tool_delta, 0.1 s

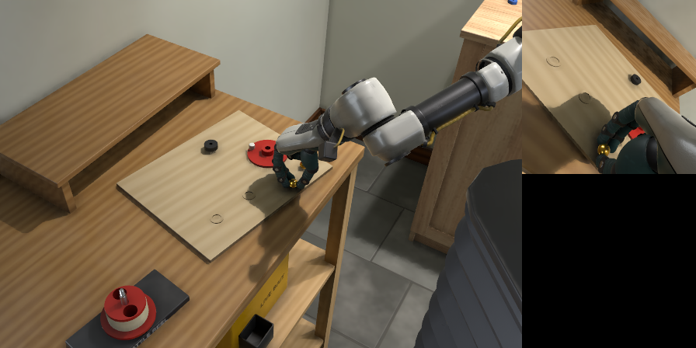R 65 705 742, 0 100 0, -89 0 46, 8, tips 14 34 124, 24 58 125, 6 57 125, -10 40 60, -21 40 54. Camera 1548, 0 68 73, 100 -1 0

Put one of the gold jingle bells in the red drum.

R500500496500500500492t501509497i499495498m500498499r500500497l500500498
